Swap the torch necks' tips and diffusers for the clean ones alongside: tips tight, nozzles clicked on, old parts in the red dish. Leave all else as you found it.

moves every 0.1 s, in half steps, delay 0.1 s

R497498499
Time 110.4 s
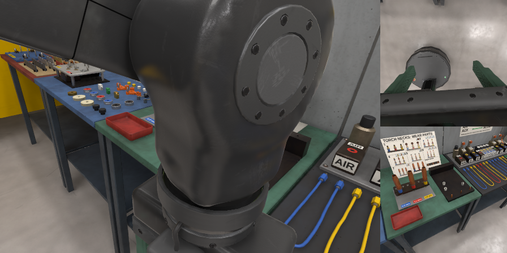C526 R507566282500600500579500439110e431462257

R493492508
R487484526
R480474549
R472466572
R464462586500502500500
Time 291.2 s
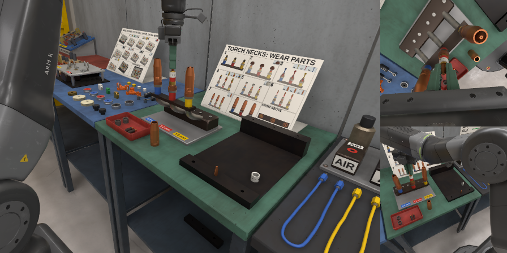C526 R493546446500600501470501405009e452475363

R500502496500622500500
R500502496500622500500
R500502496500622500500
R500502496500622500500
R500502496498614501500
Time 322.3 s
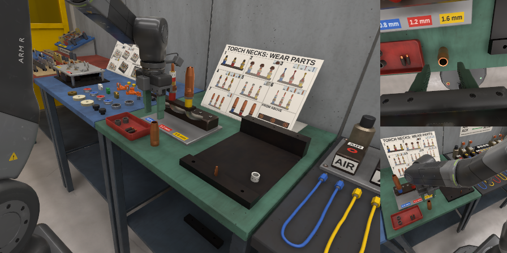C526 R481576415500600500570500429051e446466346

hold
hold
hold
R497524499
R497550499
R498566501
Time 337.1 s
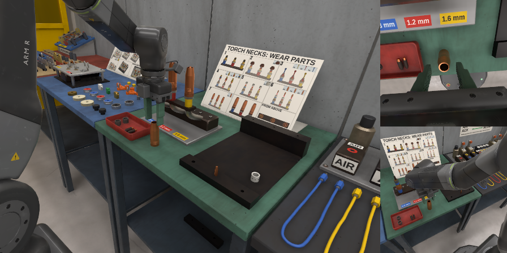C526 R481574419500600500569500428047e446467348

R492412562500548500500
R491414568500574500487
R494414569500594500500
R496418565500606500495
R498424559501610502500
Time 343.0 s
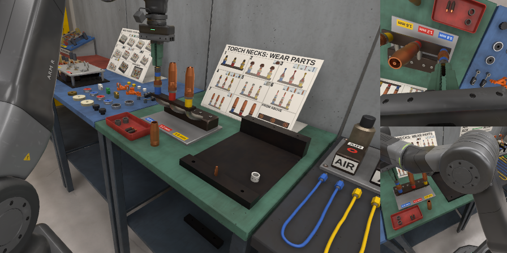C526 R479547459500600500408500539011e447481373

R501498497
hold
R501500497500526500500
R501500497500574500500
R501498497500610500500
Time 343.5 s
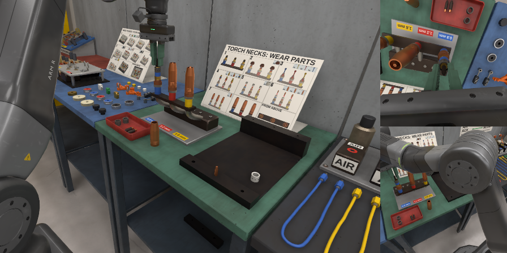C526 R479547459500600500427500569015e447481373

R501498497500620500500
R501498497500620500500
R501498497500620500500
R501498497500622500500
R501498497500622500500
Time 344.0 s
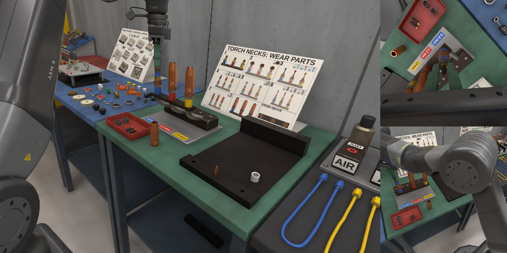C526 R479547459500600500520500598015e447481373

R501498497500622500500
R501498497500620500500
R501498497500620500500
R501498497500620500500
R500498496500622500500
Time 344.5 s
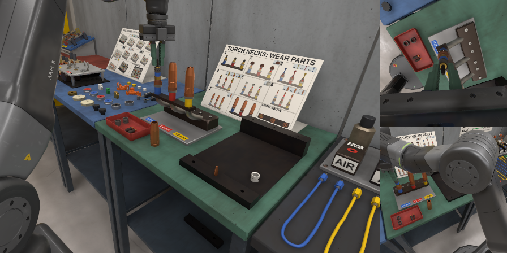C526 R479547460500600500597500525015e447481373

R500498496500622500500
R500498496500620500500
R501498497500620500500
R501498497500622500500
R499498498500622500500
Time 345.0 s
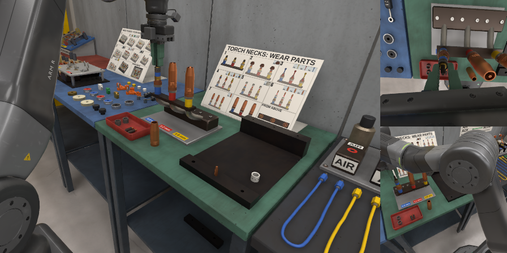C526 R479547460500600500555500417015e447481373

R499498498500620500500
R501498497500620500500
R501498497500622500500
R501498497502622499500
R501498497502620499500
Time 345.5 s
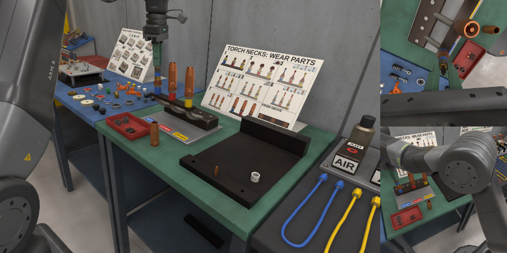C526 R479547460500600500458500409015e447482373

R500498496502620499500
R501498497501620502500
R501498497501622502500
R501498497500594500485
R500498496500546500500
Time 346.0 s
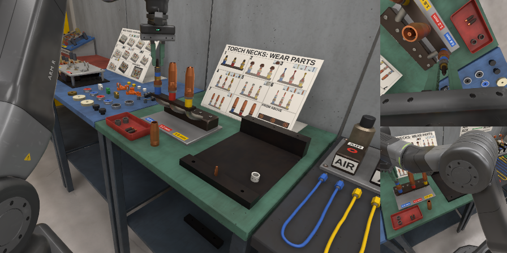C526 R479547460500600500400500494013e447481373

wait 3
R501498497500500500500
hold
hold
R501498497500450500500
R501498497500400500500
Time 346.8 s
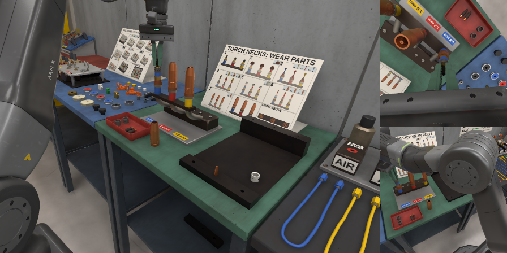C526 R479547460500600500400500492007e447482373

R500498496500380500500
R500498496500380500500
R500498496500380500500
R500498496500380500500
R500498496500378500500
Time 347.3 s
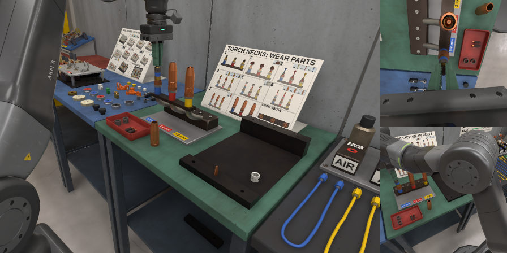C526 R479547460500600500462500407007e447481373

R500498496498378501500
R500498496498380501500
R499498494500380500500
R499498494500378500500
R499498494498378501500
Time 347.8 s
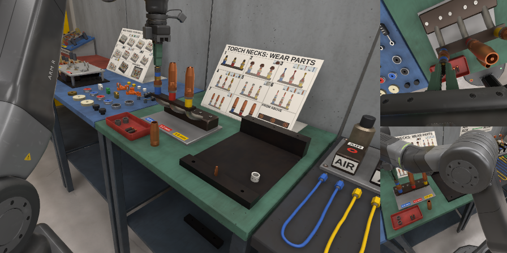C526 R479547460500600501575500434007e447481372

R500498493498380501500
R501498495500380500500
R501498495500378500500
R501498495499378498500
R501498495499380498500
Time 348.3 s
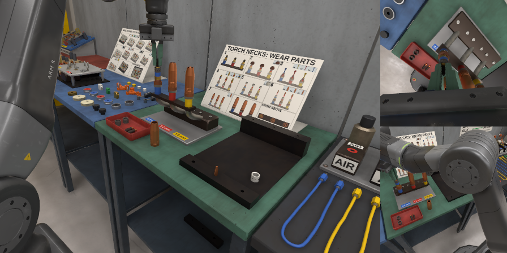C526 R479547460500600500596500529007e447481373

R501498495500380500500
R501498495500380500500
R501498495499380498500
R501498495499378498500
R502498496500378500500
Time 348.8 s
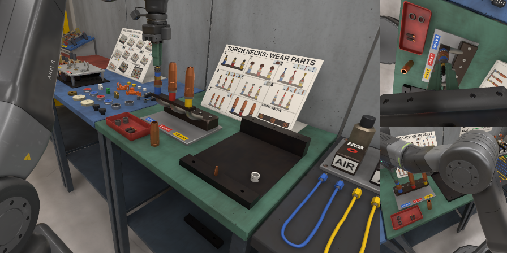C526 R479547460500600500516500599007e447481373

R502498496500380500500
R502498496500380500500
R502496496500378500500
R502496496500386500514
R502496496502430499508
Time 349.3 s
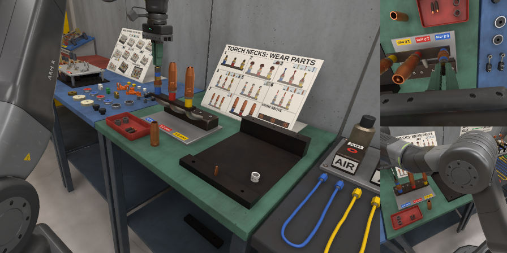C526 R479547460500600500418500557007e447482373

R502496496502474499500
R501498497
hold
hold
R501498497500510500500
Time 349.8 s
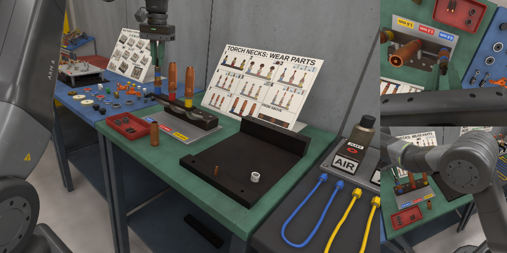C526 R479547460500600500408500539015e447481373

R500498496500550500500
R498498497500594500500
R499498498500616500500
R501498497500620500500
R501498497500622500500
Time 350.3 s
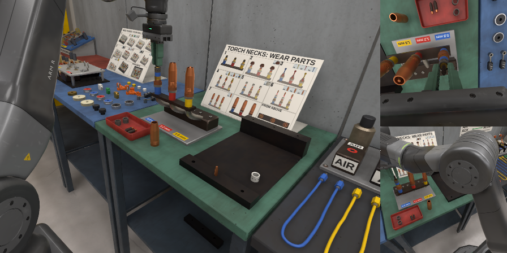C526 R479547459500600500464500593015e447481373

R501498497500622500500
R501500497500622500500
R501498497500620500500
R501498497500620500500
R501498497500622500500
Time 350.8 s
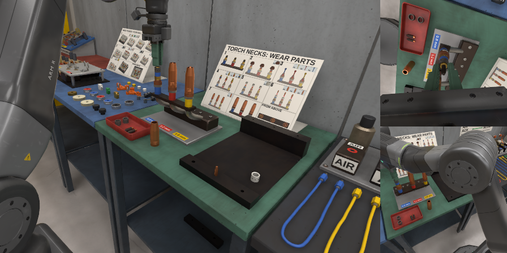C526 R479547460500600500569500573015e447482373

R501498497500622500500
R500498496500620500500
R500498496500620500500
R501498497500620500500
R501498497500622500500
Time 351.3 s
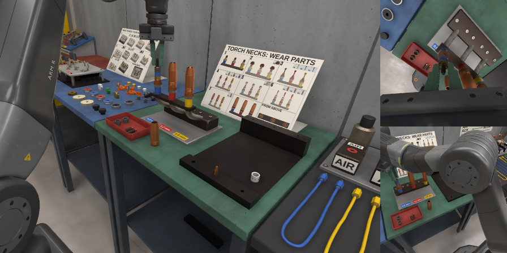C526 R479547459500600500598500480015e447481373

R501498497500622500500
R501498497500620500500
R501498497502620499500
R501498497502622499500
R500498496500622500500
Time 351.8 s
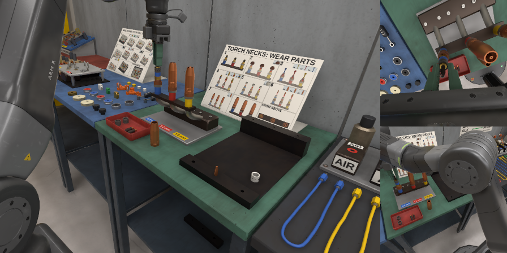C526 R479547460500600500525500403015e447481373

R501498497500620500500
R501498497500620500500
R499498498500620500500
R501498497502622499500
R501498497502622499500
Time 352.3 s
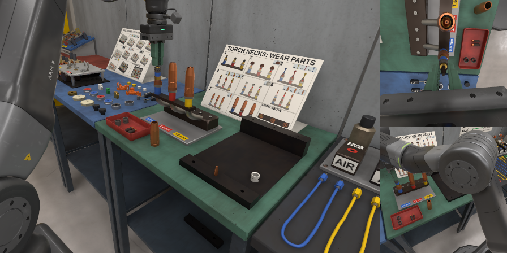C526 R479547460500600500424500436015e447482373

R500498496500612500485
R501498497500570500500
R501498497500526500500
hold
hold
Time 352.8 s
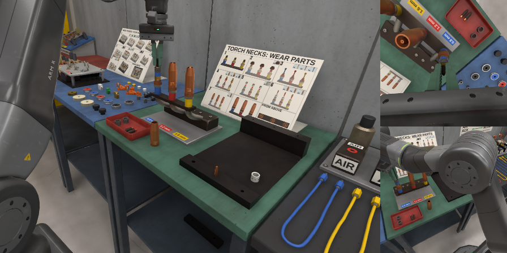C526 R479547460500600499400500496007e447482373

hold
hold
hold
R501498497502450499500
R501498497502400499500
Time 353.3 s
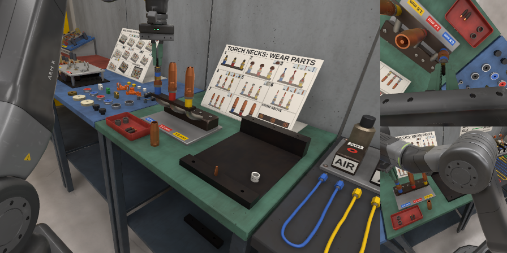C526 R479547460500600500404500471007e447481373

R501498497500382500500
R501498497500380500500
R501498497500380500500
R501498497500380500500
R501498497500378500500
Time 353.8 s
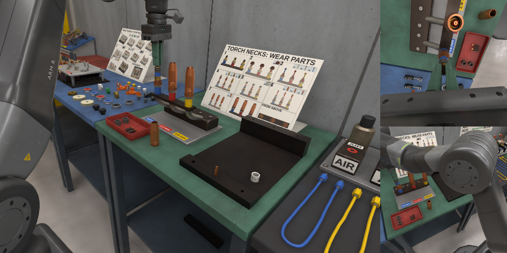C526 R479547460500600500473500404007e447481373

R500498496500378500500
R500498496500380500500
R501498495498380501500
R501498495498378501500
R501498495500378500500
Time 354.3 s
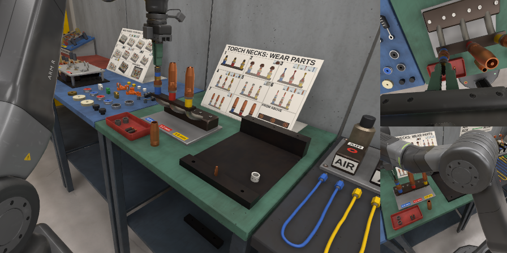C526 R479547460500600500575500434007e447481373

R501498495500380500500
R501498495498380501500
R501498495499378498500
R501498495499378498500
R501498495500380500500
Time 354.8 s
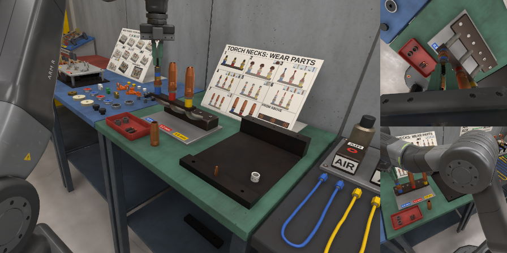C526 R479547460500600500592500539007e447481373

R501498495500380500500
R501498495499380498500
R501498495499378498500
R501498495500378500500
R501498495500380500500
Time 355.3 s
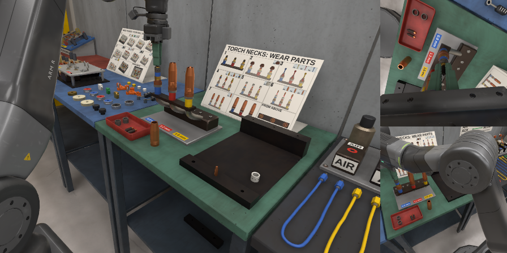C526 R479547460500600500505500600007e447481373

R501498495499380498500
R501498495499380498500
R501498495500378500500
R502498496500386500514
R502498496500430500508
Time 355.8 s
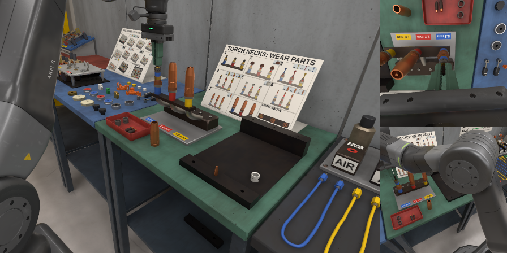C526 R479547460500600500413500549007e447481373

R502498496500474500500
hold
hold
hold
R498498497500508500500
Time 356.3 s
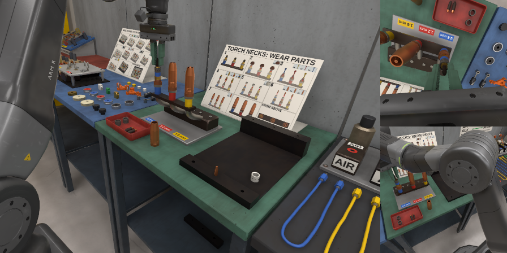C526 R479547459500600500408500539015e447481373

R499498498500550500500
R501498497500596500500
R501498497500618500500
R501498497500620500500
R501498497500620500500
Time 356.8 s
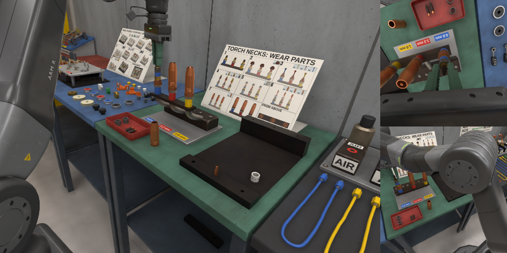C526 R479547459500600500475500597015e447481373

R501498497500622500500
R501498497500622500500
R500498496500620500500
R500498496499620498500
R501498497500620500500
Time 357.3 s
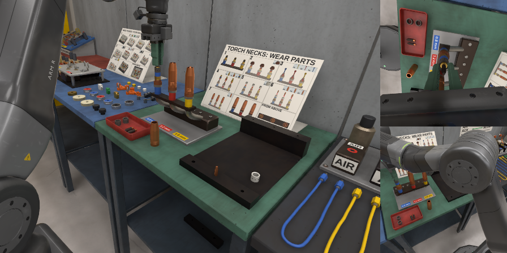C526 R479547459500600500569500573015e447481373

R501498497500622500500
R502498496500622500500
R501498497500620500500
R501498497500620500500
R501498497500622500500
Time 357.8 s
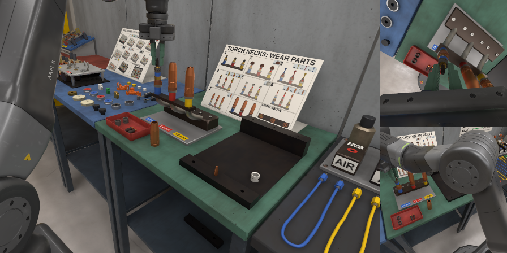C526 R479547459500600500595500470015e447481373

R501498497500622500500
R501498497500620500500
R501498497500620500500
R500498496502622499500
R500498496502622499500
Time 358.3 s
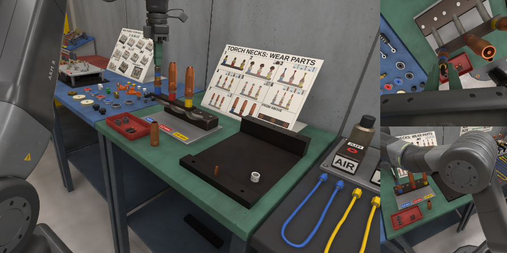C526 R479547460500600500513500401015e447481373

R498498497500620500500
R499498498501620502500
R501498497502620499500
R501498497500622500500
R499498498500622500500
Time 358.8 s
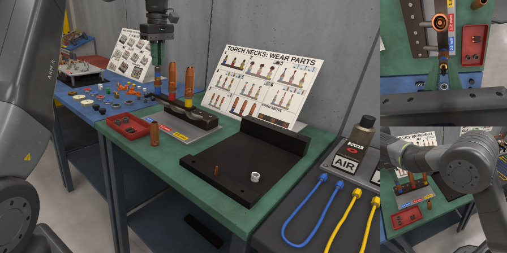C526 R479547460500600500411500455015e447481373

R502498499500612500485
R501498497502570499500
R501498497500526500500
R501498497500504500500
hold
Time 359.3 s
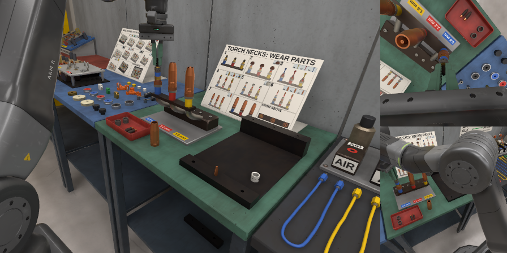C526 R479547460500600500400500496007e447482373

hold
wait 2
R501498497500450500500
R501498497500400500500
R501498497502380499500
R501498497500380500500
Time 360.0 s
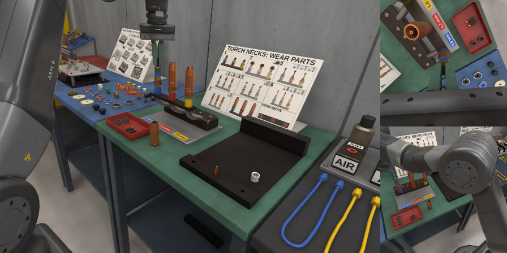C526 R479547460500600500413500451007e447481373

R501498497500380500500
R501498497500378500500
R502498496500378500500
R501498497500380500500
R500496496500380500500
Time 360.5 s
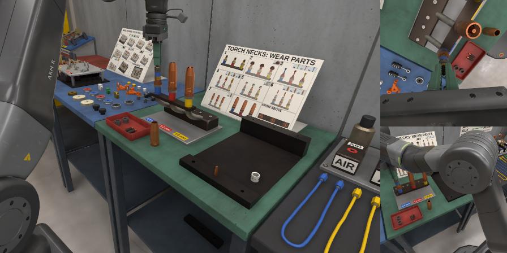C526 R479547460500600500506500400007e447481373

R500496496500378500500
R500496496500378500500
R500496496500380500500
R501496495500380500500
R501498495500378500500
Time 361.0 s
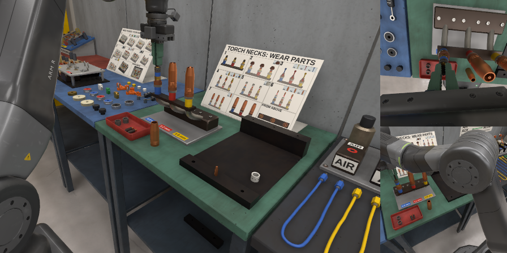C526 R479547460500600500593500462007e447481372

R501498495500378500500
R501498495499380498500
R501498495499380498500
R501498495499380498500
R502498496500378500500
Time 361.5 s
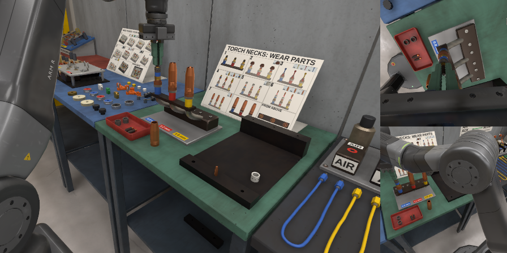C526 R479547460500600500574500567007e447481373

R502496496500378500500
R502496496499380498500
R502498496499380498500
R502498496500378500500
R502498496500378500500
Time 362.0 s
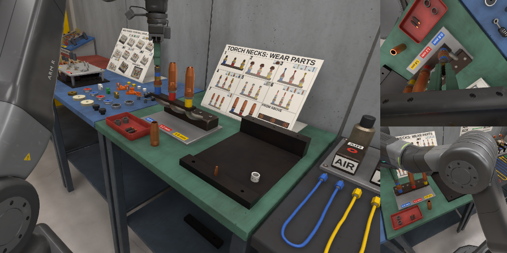C526 R479547460500600500461500592007e447482373

R501500497500380500500
R501500497500388500514
R501500497500428500508
hold
hold
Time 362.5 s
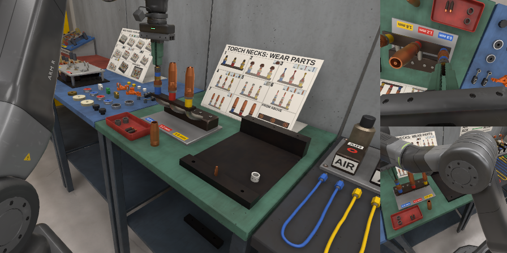C526 R479547460500600500408500539007e447482373

hold
hold
R501496497502508499500
R501496497502550499500
R500498496500594500500
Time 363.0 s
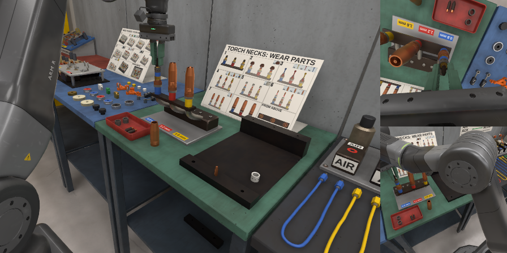C526 R479547460500600500411500545015e447481373

R500498496500616500500
R501498497500620500500
R499498498500622500500
R501498497500622500500
R500498496500620500500
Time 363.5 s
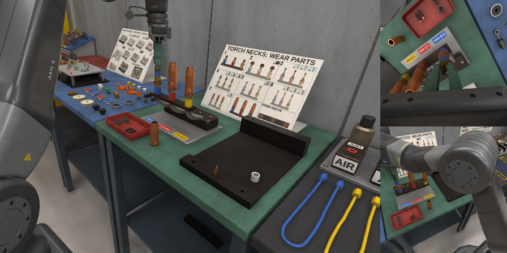C526 R479547460500600499498501600015e447482373

R500498496500620500500
R501498497500622500500
R502498499500622500500
R501498497500620500500
R501498497500620500500
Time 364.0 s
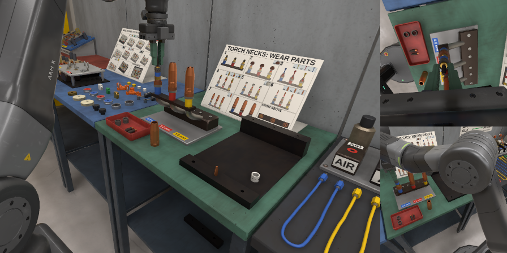C526 R479547460500600500589500546015e447482373

R501498497500620500500
R501498497500622500500
R501498497500622500500
R501496497500620500500
R501498497500620500500
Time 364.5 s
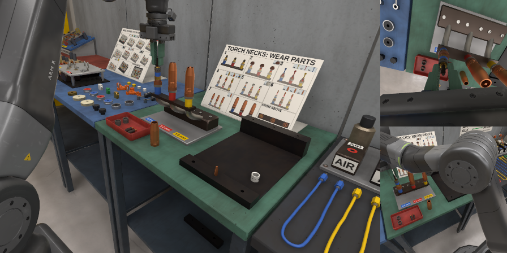C526 R479547460500600500580500440015e447482373

R500498496500622500500
R500498496500622500500
R501498497502620499500
R501498497502620499500
R501496497500622500500
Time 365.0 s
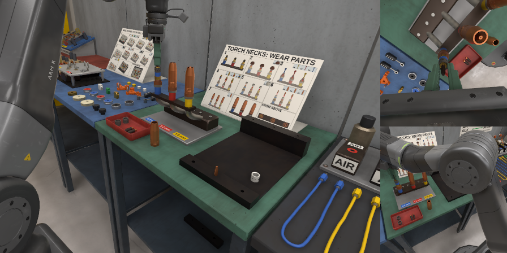C526 R479547460500600500469500405015e447481373

R501496497500622500500
R501498497500620500500
R500498496500620500500
R501498497500612500485
R501498497502572499500
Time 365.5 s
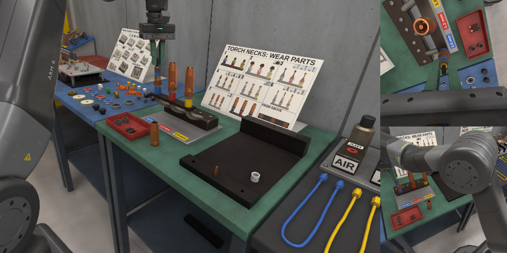C526 R479546460500600500401500484015e447482373

hold
R500498496500504500500
hold
hold
hold
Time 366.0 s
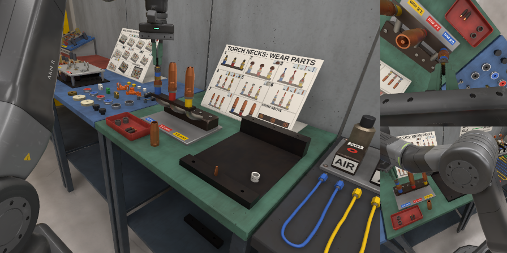C526 R479547460500600500400500496007e447481373

hold
R501498497500450500500
R501496497500400500500
R501496497500380500500
R501496497500380500500
R501496497500380500500
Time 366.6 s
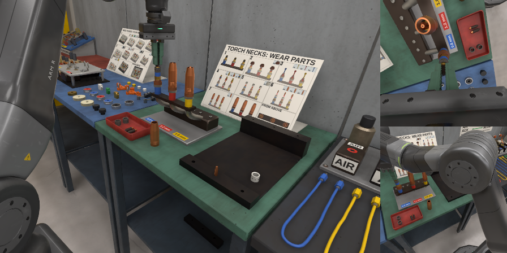C526 R479546460500600500434500425007e447481373

R501496497500378500500
R501496497500378500500
R500496496500380500500
R500496496500380500500
R500494496500378500500
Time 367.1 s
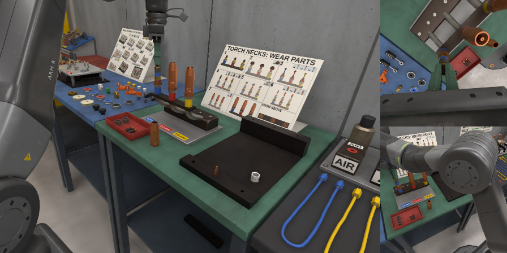C526 R479546460500600500528500404007e447481373

R500494496500378500500
R500496496498380501500
R501498497498380501500
R501498497500388500500
R500498496500428500500
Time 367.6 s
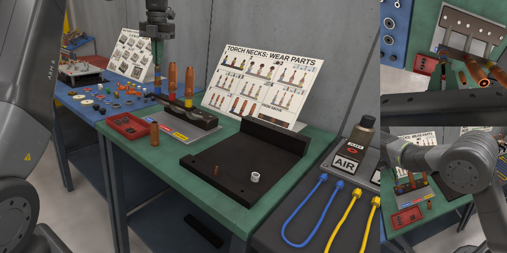C526 R479546460500600500599500483007e447481373

R500498496
R501498497500496500500
hold
R500496496
R496482493
